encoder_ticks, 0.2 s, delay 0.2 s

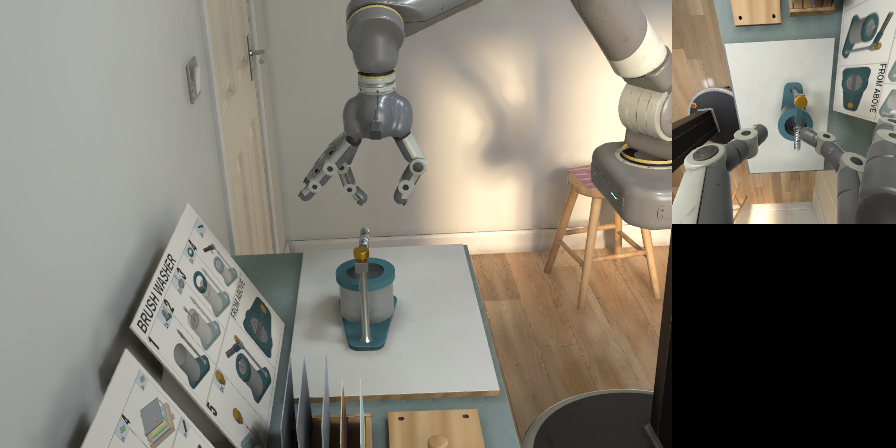R joints -28 32 -4 72 -24 90 7, 629 274 1116, 1 1 -100, 99 -16 1, 43, tips 0 -34 176, 30 121 160, 0 32 178, -30 122 159. Torso joints 755. Camera 715 1599 1668, -1 -91 -42, -100 4 -6
1727,2409,2004,2871,1771,3068,2131,43,0,-34,176,30,121,160,0,32,178,-30,122,159,755

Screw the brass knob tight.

1725,2379,2003,2894,1762,3085,2124,43,0,-34,176,30,125,156,0,33,178,-30,124,157,755
